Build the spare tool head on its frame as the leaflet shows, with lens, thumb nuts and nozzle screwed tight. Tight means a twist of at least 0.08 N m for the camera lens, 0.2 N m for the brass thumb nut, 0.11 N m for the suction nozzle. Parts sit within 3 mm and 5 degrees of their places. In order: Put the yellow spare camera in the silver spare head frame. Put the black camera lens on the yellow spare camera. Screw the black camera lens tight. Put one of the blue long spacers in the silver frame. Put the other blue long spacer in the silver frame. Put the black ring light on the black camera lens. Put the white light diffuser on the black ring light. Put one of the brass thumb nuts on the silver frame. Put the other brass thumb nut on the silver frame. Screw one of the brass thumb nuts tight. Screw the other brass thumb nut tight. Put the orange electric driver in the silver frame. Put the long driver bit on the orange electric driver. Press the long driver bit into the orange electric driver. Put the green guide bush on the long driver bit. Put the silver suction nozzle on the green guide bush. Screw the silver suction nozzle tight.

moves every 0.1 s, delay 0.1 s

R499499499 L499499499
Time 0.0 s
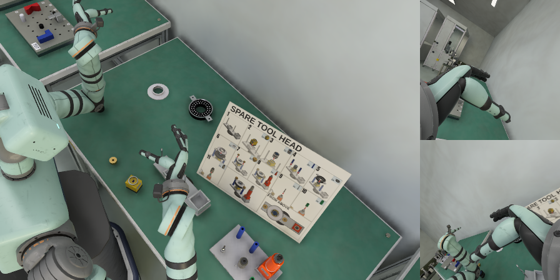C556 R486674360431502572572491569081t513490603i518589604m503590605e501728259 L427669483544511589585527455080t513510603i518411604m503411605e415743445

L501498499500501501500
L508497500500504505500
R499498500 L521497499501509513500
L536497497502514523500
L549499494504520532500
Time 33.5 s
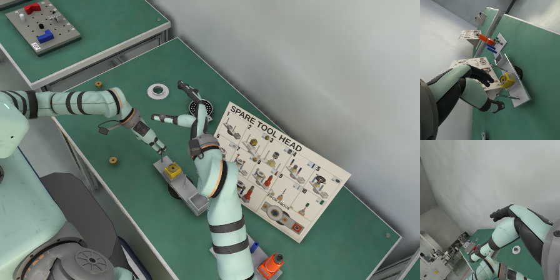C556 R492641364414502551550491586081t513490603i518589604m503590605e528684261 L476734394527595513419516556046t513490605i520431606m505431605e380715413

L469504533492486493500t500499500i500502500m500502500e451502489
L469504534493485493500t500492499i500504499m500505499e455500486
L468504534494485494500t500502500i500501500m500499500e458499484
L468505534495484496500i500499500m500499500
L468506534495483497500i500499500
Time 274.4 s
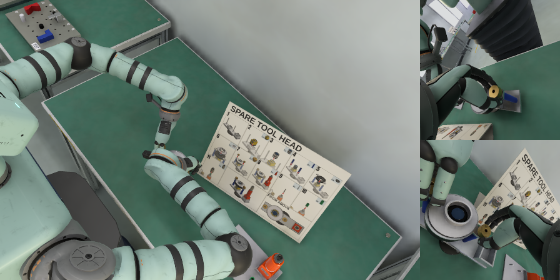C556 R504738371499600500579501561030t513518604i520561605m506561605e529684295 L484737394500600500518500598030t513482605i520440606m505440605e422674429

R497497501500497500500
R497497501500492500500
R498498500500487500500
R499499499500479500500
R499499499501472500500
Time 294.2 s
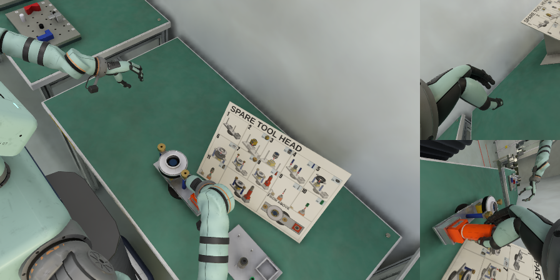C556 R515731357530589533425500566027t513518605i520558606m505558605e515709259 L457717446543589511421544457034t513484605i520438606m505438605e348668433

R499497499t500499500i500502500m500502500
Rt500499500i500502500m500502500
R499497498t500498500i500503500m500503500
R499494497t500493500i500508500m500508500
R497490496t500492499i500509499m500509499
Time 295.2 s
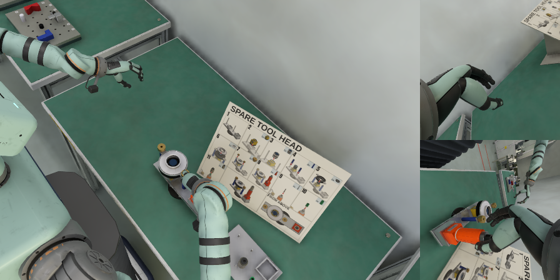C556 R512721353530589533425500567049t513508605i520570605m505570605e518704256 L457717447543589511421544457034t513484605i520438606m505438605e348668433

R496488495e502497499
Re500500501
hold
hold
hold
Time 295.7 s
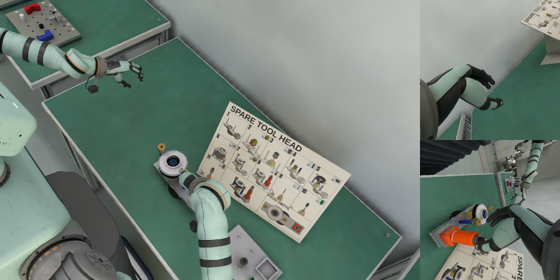C556 R510716351530589533425500566048t513509605i520570605m505569605e520701255 L457717447543589511421544457034t513484605i520438606m505438605e348668433

hold
Rt500498500i499503501m500496499
Rt500492500i497509501m499484491
Rt500486500i495515500m499473476
Rt500483498i495516498m500472466
Rt500487498i495511498m500482467
Ri498506498m500493482
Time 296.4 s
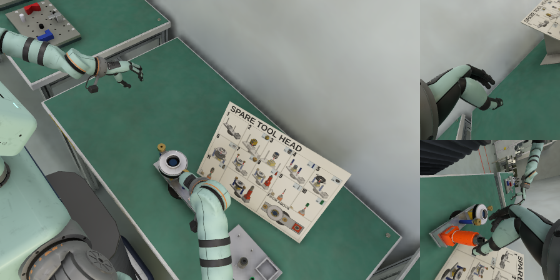C556 R510716351530589533425500566055t513496605i517583606m505544584e520701255 L457717447543589511421544457034t513484605i520438606m505438605e348668433

Ri498501499m501498493
Ri499500500m501500496
hold
R499497499t500503501i499497501m500500497
R498493497t500508501i499490501
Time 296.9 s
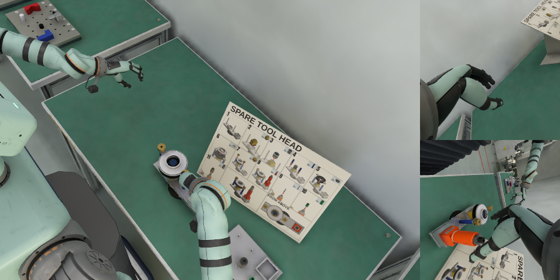C556 R510716351530589533425500566061t513489603i513587604m505537564e520701255 L457717447543589511421544457034t513484605i520438606m505438605e348668433

R498490494501500501500t500511501i500488501
R501488489501502505500t500512501i500489500
R506489484501504509500t500512500i500491499
R511494480502506512500t500512500i500489500
R516499479503507514500t500511500i500488500
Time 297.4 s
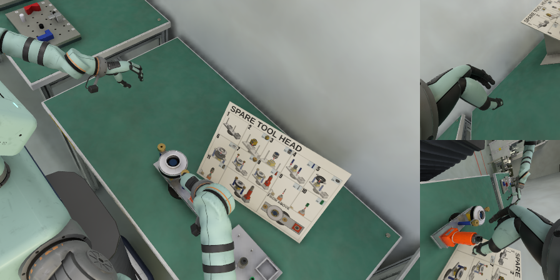C556 R511712347524591533428494569040t513503605i513573605m505537563e520698250 L457717447543589511421544457034t513484605i520438606m505438605e348668433

R519504478504509515500t500511500i500488500e483506476
R519508478504510514500t500509500i500488500e481509478
R519512479502512513500t500509500i500495500e482507480
R520515479500513512500t500509500i500495500e483505483
R520520479497514510500t500502499i500495499
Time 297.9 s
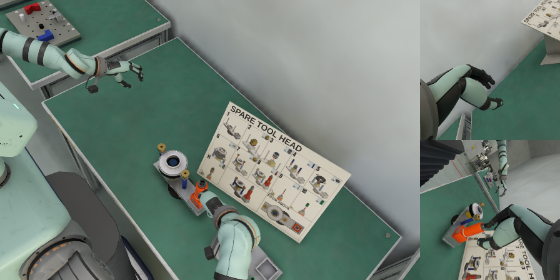C556 R521715336506593536445473579017t513518605i513557606m505536563e512700237 L457717446543589511421544457034t513484605i520438606m505438605e348668433

R518524479494515508500t500509497i501486496m500500498
R517527481491514507500t500503500i500498500m501500500
R516528483490513506500t500507499i501495499m500500499
R516530484488512505500t500497501i499506502m500500501
R515532485488511504500t500501500i500501500
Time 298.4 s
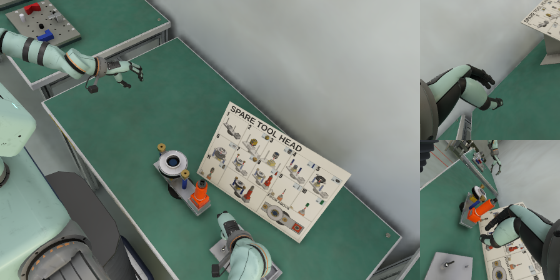C556 R531730325498597524473477593005t513526604i513550604m506536562e506700231 L457717446543589511421544457034t513484605i520438606m505438605e348668433

R511531488490509504500t500498501i499504501
R507527492492507503500
R504519495495504501500e498508505
R501512498
R499506500i500501500
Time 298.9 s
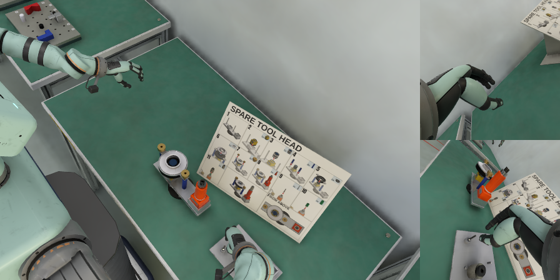C556 R537746319494600508488491599007t513525605i513553605m505536562e506702232 L457717446543589511421544457034t513484605i520438606m505438605e348668433

R499501500500500500500
hold
R499498499
hold
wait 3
R500504500
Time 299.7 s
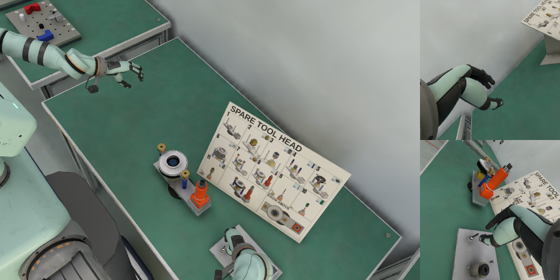C556 R537747319494600508488492599008t513525605i513553605m505537562e505703232 L457717446543589511421544457034t513484605i520438606m505438605e348668433

R499510500
R498514501
R498515501
R499514501
R498512501
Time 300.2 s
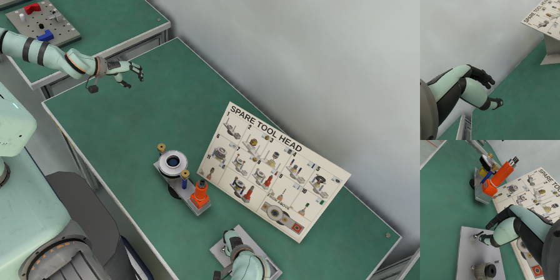C556 R537754320494600508488492599008t513525605i513553605m505537562e504706234 L457717446543589511421544457034t513484605i520438606m505438605e348668433

R498512500
R498512500
R499510500
R499508500
R499504500
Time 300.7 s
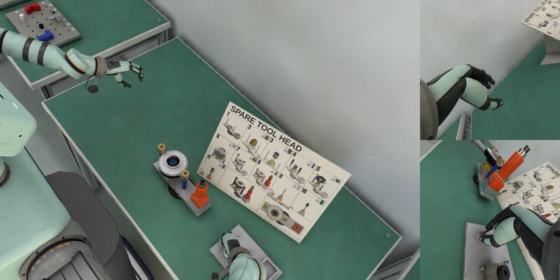C556 R536761320494600508488492599008t513525605i513553605m505537562e502710236 L457717446543589511421544457034t513484605i520438606m505438605e348668433

hold
hold
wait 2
Rt500506500i500496500
hold
R500499499i501496500
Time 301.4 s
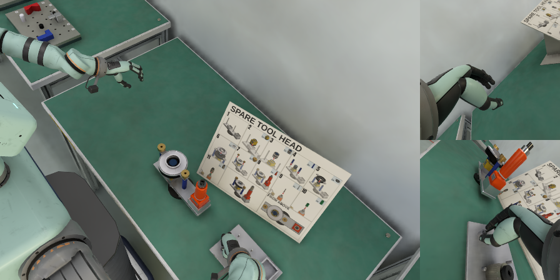C556 R536762321494600508488492599005t513527605i513552605m505536562e502710237 L457717446543589511421544457034t513484605i520438606m505438605e348668433

Rt500502500i501495500
Rt500500499
Ri500495500
Ri500495500
hold
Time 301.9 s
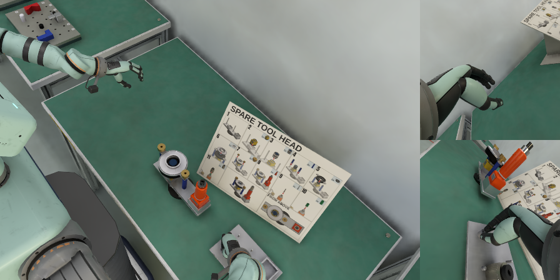C556 R536762321494600508488492599000t513529604i514547606m505536562e502710237 L457717446543589511421544457034t513484605i520438606m505438605e348668433

Rt500505499i501496498m500500499
Rt501509498i502492496m500500497
Rt501511497i502490495
Rm500500497
Rm500500497
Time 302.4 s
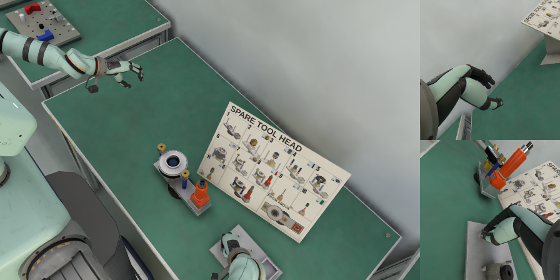C556 R536762321494600508488492599000t513531604i514546605m505537560e502710237 L457717446543589511421544457034t513484605i520438606m505438605e348668433

hold
Rm500500497
hold
hold
Rm500500498
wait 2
R500495499m500501498
R499490499
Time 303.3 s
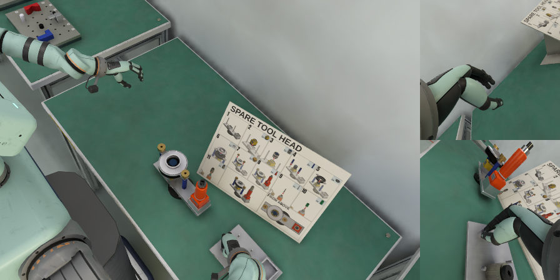C556 R536762321494600508488492599000t513531604i514546605m505537555e502710237 L457717447543589511421544457034t513484605i520438606m505438605e348668433

R499485500
R499481501
R498476504
R495471508
R490466516e511491503
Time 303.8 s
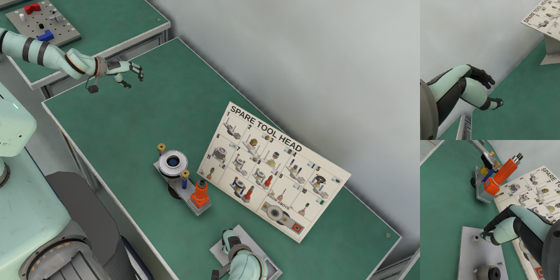C556 R536754321494600508488492599000t513531604i514545605m505538553e504706235 L457717446543589511421544457034t513484605i520438606m505438605e348668433

R487463523e515492509
R485461528e519490514
R483459531e521489518
R482458531e522488522
R483458531e523488526
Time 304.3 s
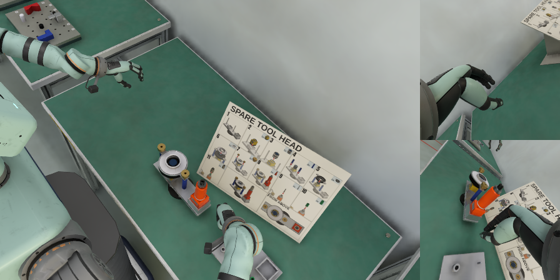C556 R529734334494600507488492599000t513531604i514545605m505538553e513701240 L457717446543589511421544457034t513484605i520438606m505438605e348668433

R483459531500501501500e523487529
R484461529e521487530
R486466525
R488473521
R490483517
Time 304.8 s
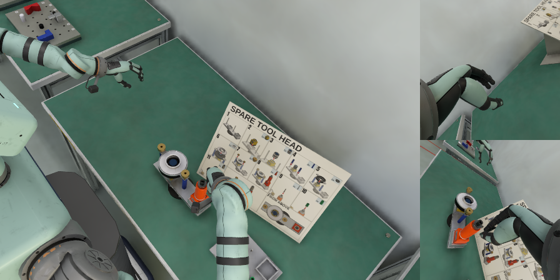C556 R520713351494600506489493599000t513531604i514545605m505538553e525693255 L457717447543589511421543457034t513484605i520438606m505438605e348668433

R492492513
R495499507
R498504502
hold
hold
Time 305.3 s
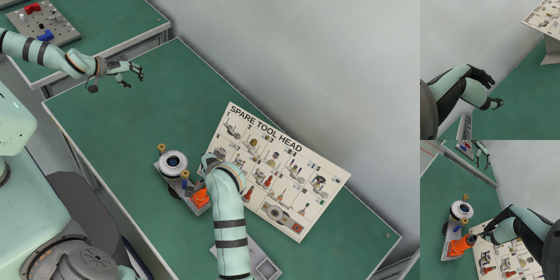C556 R516710357494600507489493599000t513531604i514545605m505538553e527692262 L457717447543589511421544457034t513484605i520438606m505438605e348668433

R499499499
hold
hold
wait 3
R500500499
R500502499
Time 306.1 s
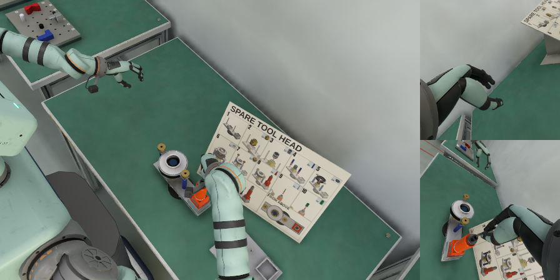C556 R516711357494600507489492599000t513531604i514545605m505538553e527693262 L457717447543589511421544457034t513484605i520438606m505438605e348668433

R499504499
R499505499
R499505498
R500504498
R500504499
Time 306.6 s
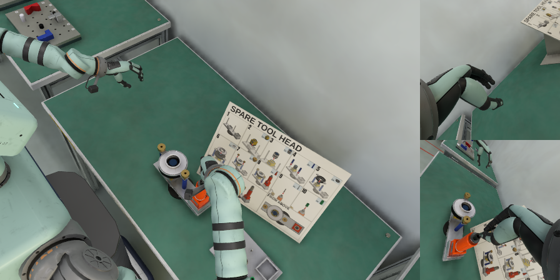C556 R516714357493600507489492599000t513531604i514545605m505538553e526694262 L457717447543589511421544457034t513484605i520438606m505438605e348668433

R499504499
R499504499
R499504499
R500504499t502509497i501491497
R500503499
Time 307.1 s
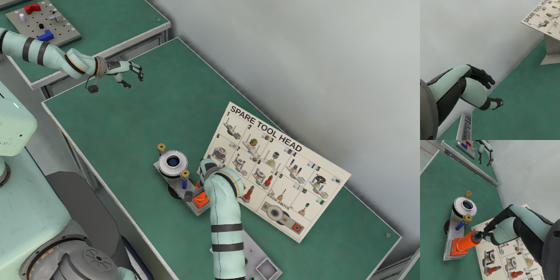C556 R516717357494600507489492599000t513531604i514545605m505538553e525696261 L457717447543589511421544457034t513484605i520438606m505438605e348668433

R499503499
R499503500
R500502500
hold
hold
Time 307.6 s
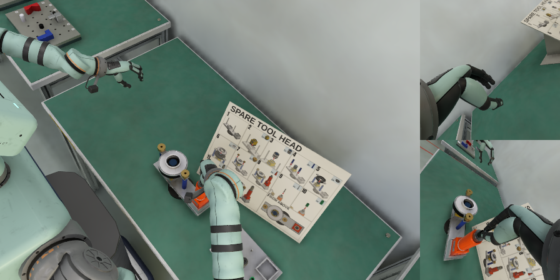C556 R516719357494600507489492599000t514531604i514545605m505538553e524697261 L457717447543589511421544457034t513484605i520438606m505438605e348668433

Rt500505498i501494498
Rt500501500i500499500
Rt500499500i500501500
Rt500498500i500501500
Rt500498500i500502500
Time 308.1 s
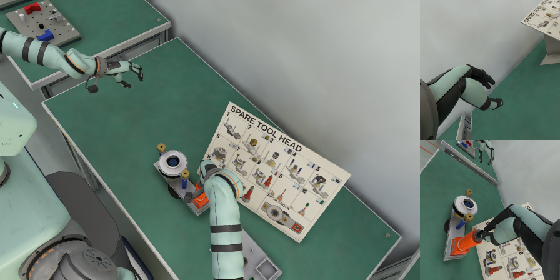C556 R516719357494600507489492599000t514530604i513547606m505538553e524697261 L457717447543589511421544457034t513484605i520438606m505438605e348668433

Rt500497500i499503500
R499498499t500495500i499507499m500499502
Rm500498504
Rt499498501m500499506
Ri500502500m500500505
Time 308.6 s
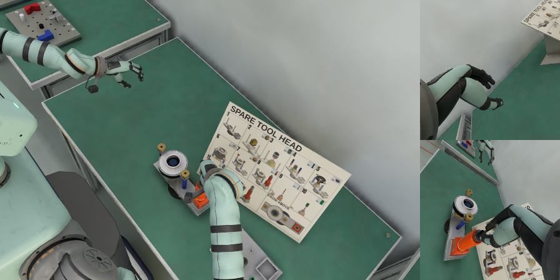C556 R516719357494600507489492599007t513525604i513553605m505536556e524697261 L457717447543589511421544457034t513484605i520438606m505438605e348668433

Rm500500504
Rm500500504
R500497499m500500502
R500494498m500500502
R500490498
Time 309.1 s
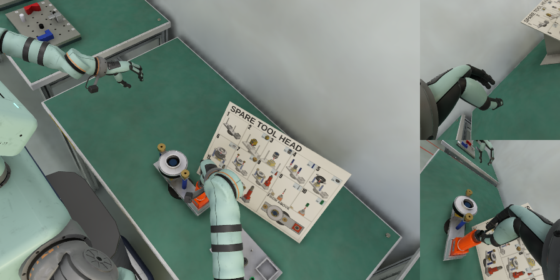C556 R516718357494600507489492599008t513525605i513554605m505536561e524697261 L457717447543589511421544457034t513484605i520438606m505438605e348668433

R500485498e503495502
R500482498
R500480498m500501500
R501482498
R501487498
